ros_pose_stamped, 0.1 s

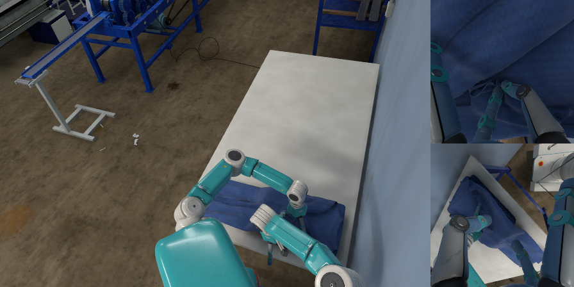R 298 77 317, 28 4 -96, -64 75 -16, 45, tips 0 -29 123, 93 0 111, 0 29 123, -96 0 109. L 490 213 82, 5 -6 -100, 98 -20 6, 0, tips 0 7 125, 96 0 108, 0 -6 128, -96 0 109. Base. Camera -13 -364 1425, 20 65 -74, 91 -40 -11
right_pose: {position: {x: 0.2982, y: 0.0774, z: 0.3172}, orientation: {x: -0.353, y: 0.924, z: -0.034, w: 0.140}}
right_gripper: {position: 0.0452}
right_thumb: {thumb_x: 0.0000, thumb_y: -0.0294, thumb_z: 0.1227}
right_index: {index_x: 0.0931, index_y: 0.0000, index_z: 0.1113}
right_middle: {middle_x: 0.0000, middle_y: 0.0292, middle_z: 0.1230}
right_ring: {ring_x: -0.0961, ring_y: 0.0000, ring_z: 0.1086}
left_pose: {position: {x: 0.4904, y: 0.2135, z: 0.0817}, orientation: {x: 0.776, y: 0.629, z: 0.001, w: 0.039}}
left_gripper: {position: 0.0000}
left_thumb: {thumb_x: 0.0000, thumb_y: 0.0075, thumb_z: 0.1254}
left_index: {index_x: 0.0964, index_y: 0.0000, index_z: 0.1082}
left_middle: {middle_x: 0.0000, middle_y: -0.0058, middle_z: 0.1275}
left_ring: {ring_x: -0.0961, ring_y: 0.0000, ring_z: 0.1086}
base: {forward: 0.0000, left: 0.0000, turn_left: 0.000}

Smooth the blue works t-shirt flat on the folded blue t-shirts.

right_pose: {position: {x: 0.2983, y: 0.0774, z: 0.3172}, orientation: {x: -0.353, y: 0.924, z: -0.034, w: 0.140}}
right_thumb: {thumb_x: 0.0000, thumb_y: -0.0295, thumb_z: 0.1227}
right_index: {index_x: 0.0960, index_y: 0.0000, index_z: 0.1085}
right_middle: {middle_x: 0.0000, middle_y: 0.0298, middle_z: 0.1225}
right_ring: {ring_x: -0.0956, ring_y: 0.0000, ring_z: 0.1090}
left_pose: {position: {x: 0.4903, y: 0.2135, z: 0.0814}, orientation: {x: 0.776, y: 0.629, z: 0.001, w: 0.039}}
left_thumb: {thumb_x: 0.0000, thumb_y: -0.0026, thumb_z: 0.1204}
left_index: {index_x: 0.0939, index_y: 0.0000, index_z: 0.1102}
left_middle: {middle_x: 0.0000, middle_y: 0.0093, middle_z: 0.1206}
left_ring: {ring_x: -0.0941, ring_y: 0.0000, ring_z: 0.1106}
